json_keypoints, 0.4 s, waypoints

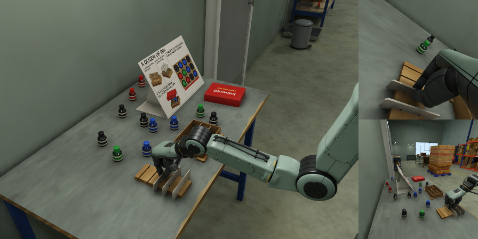R 461 433 46, 9 6 -99, 83 55 11, 0, tips 19 45 149, 23 61 150, 8 52 86, -14 48 76. Base. Camera -359 581 842, 80 -21 -56, -26 -97 -1
{"arm": {"points": [450.0, 425.6, 165.5, 452.3, 427.2, 45.1, 468.8, 438.3, 47.2], "thumb": [19.4, 45.2, 148.9], "index": [22.5, 61.0, 149.8], "middle": [8.1, 51.9, 86.0], "ring": [-13.7, 48.3, 75.8]}, "base": [0.0, 0.0, 0.000]}

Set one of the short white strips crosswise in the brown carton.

{"arm": {"points": [450.1, 425.7, 185.5, 452.1, 427.1, 65.1, 469.0, 438.4, 67.2], "thumb": [21.5, 62.2, 143.0], "index": [24.7, 48.4, 144.8], "middle": [8.1, 52.3, 79.3], "ring": [-13.7, 49.3, 70.9]}, "base": [-0.3, 0.0, 0.000]}
